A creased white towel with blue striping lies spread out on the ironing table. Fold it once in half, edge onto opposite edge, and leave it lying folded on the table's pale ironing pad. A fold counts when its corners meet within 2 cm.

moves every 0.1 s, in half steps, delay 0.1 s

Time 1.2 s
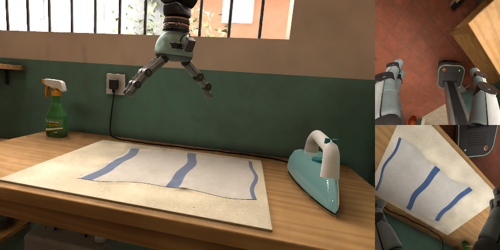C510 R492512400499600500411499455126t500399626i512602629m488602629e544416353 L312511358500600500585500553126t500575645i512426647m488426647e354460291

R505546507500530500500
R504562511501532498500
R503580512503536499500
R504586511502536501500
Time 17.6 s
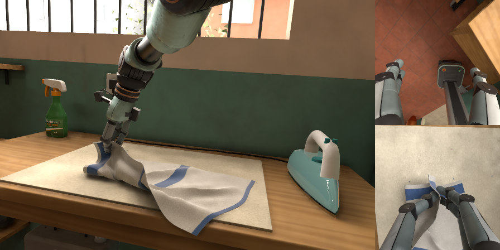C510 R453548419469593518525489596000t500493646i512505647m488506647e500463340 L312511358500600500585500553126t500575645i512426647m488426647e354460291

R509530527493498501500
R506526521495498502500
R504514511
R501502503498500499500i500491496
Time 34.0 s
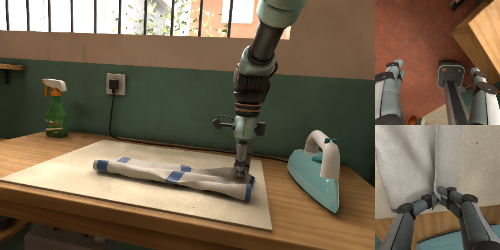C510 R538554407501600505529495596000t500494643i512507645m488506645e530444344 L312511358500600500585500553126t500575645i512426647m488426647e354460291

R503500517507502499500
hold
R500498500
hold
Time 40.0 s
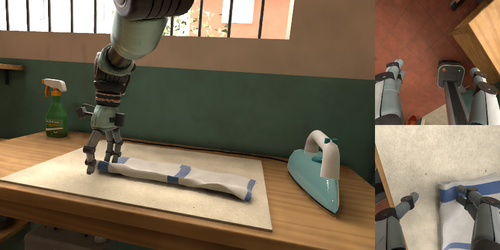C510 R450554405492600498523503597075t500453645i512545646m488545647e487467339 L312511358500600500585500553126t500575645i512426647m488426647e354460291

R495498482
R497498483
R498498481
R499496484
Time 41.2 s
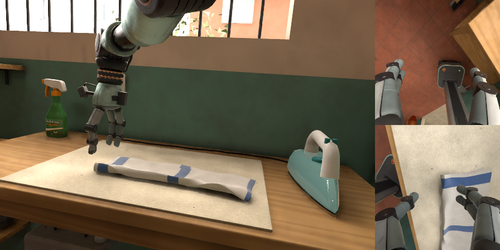C510 R453538405492600499523503597075t500453645i512545646m488545647e496465338 L312511358500600500585500553126t500575645i512426647m488426647e354460291

R512482517
hold
hold
hold
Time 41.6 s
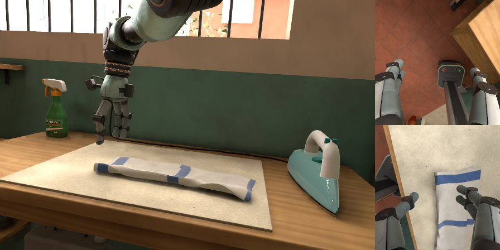C510 R455536408492600498523504597075t500453645i512545646m488545647e497464340 L312511358500600500585500553126t500575645i512426647m488426647e354460291

R495524502
R490550506
R486558502500498500500
R485556495
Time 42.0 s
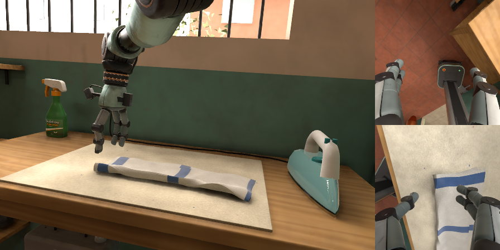C510 R453545408492600498522504597075t500453645i512545646m488545647e492466341 L312511358500600500585500553126t500575645i512426647m488426647e354460291

R486548489
R488538483
R490522480
R493510479
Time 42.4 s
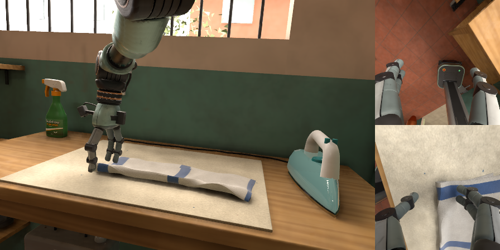C510 R450554406492600498522504597075t500453645i512545646m488545647e487467340 L312511358500600500585500553126t500575645i512426647m488426647e354460290

R494504475
R496500476
R497498479
R497500479
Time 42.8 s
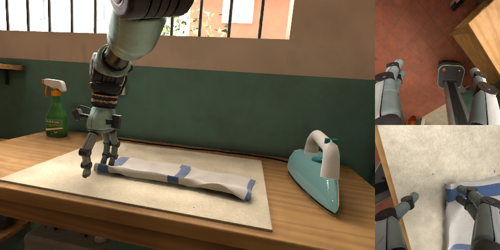C510 R449554401492600498522504597075t500453645i512545646m488545647e487468336 L312511358500600500585500553126t500575645i512426647m488426647e354460291

R495500478
R494498479
R497498479
R497498479
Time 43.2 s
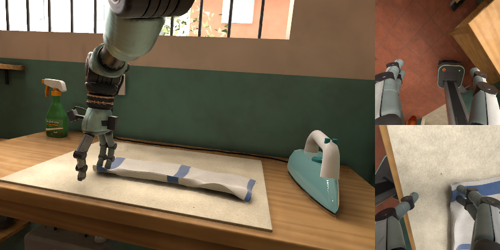C510 R448555397492600498522504597075t500453645i512545646m488545647e488468332 L312511358500600500585500553126t500575645i512426647m488426647e354460291

R496498480
R495498478
R495498478
R496498480
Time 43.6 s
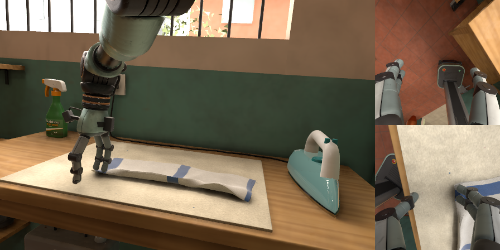C510 R447554392492600498522504597075t500453645i512545646m488545647e488469328 L312511358500600500585500553126t500575645i512426647m488426647e354460291

R498494486
R499484493
R500466496
R504450497
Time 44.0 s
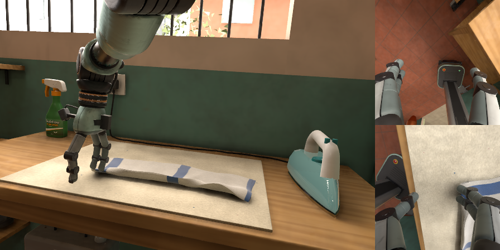C510 R446551390492600498522504597075t500453645i512545646m488545647e489469326 L312511358500600500585500553126t500575645i512426647m488426647e354460291

R511440505
R518436513
R523446518
R523464518
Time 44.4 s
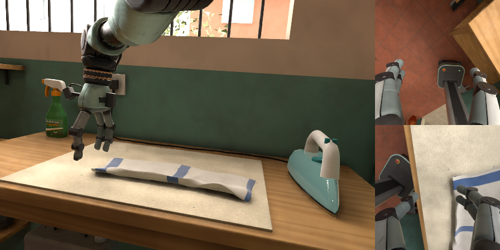C510 R450538393492600498522503597075t500453645i512545646m488545647e496467327 L312511358500600500585500553126t500575645i512426647m488426647e354460291

R514480511
hold
hold
hold
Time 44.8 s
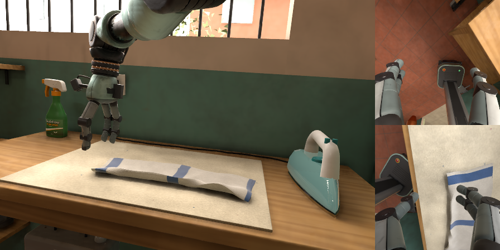C510 R451536395492600498522504597075t500453645i512545646m488545647e498466329 L312511358500600500585500553126t500575645i512426647m488426647e354460291

R505468485
R511436472
R517426461
R519430456
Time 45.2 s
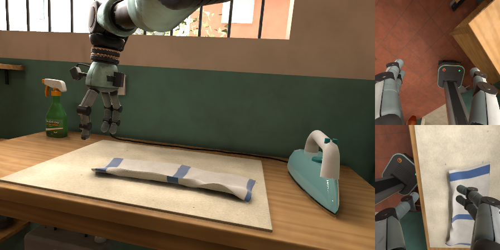C510 R453525390492600498522503597075t500453645i512545646m488545647e505464326 L312511358500600500585500553126t500575645i512426647m488426647e354460291

R519436451
R521440448
R523444444
R522450446
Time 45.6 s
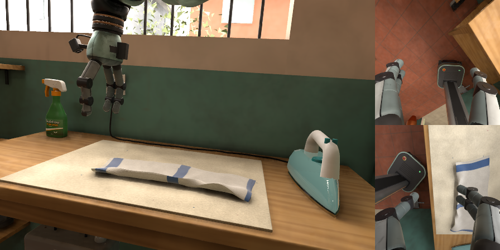C510 R458512379492600499522503597075t500453645i512545646m488545647e518458323 L312511358500600500585500553126t500575645i512426647m488426647e354460291

R516468463
hold
hold
hold
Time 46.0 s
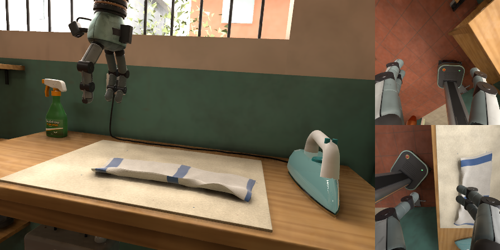C510 R460509375492600498522503597075t500453645i512545646m488545647e524454323 L312511358500600500585500553126t500575645i512426647m488426647e354460291

hold
hold
hold
hold
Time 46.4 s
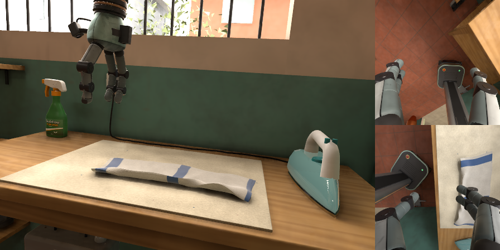C510 R460509375492600498522504597075t500453645i512545646m488545647e524454323 L312511358500600500585500553126t500575645i512426647m488426647e354460291

hold
hold
hold
hold
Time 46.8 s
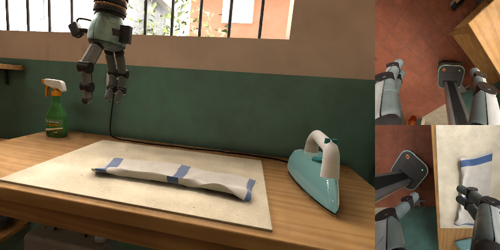C510 R460509375492600498522504597075t500453645i512545646m488545647e524454323 L312511358500600500585500553126t500575645i512426647m488426647e354460291

hold
hold
hold
hold
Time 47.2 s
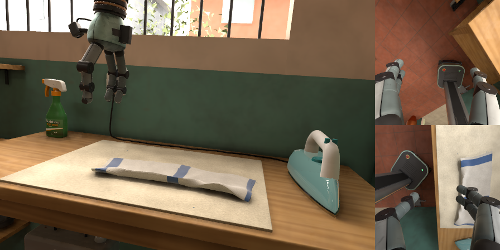C510 R460509375492600498522504597075t500453645i512545646m488545647e524454323 L312511358500600500585500553126t500575645i512426647m488426647e354460291

hold
hold
hold
hold
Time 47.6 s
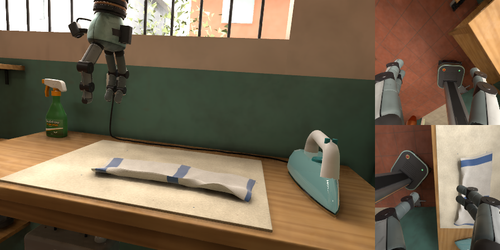C510 R460509375492600498522504597075t500453645i512545646m488545647e524454323 L312511358500600500585500553126t500575645i512426647m488426647e354460291

done
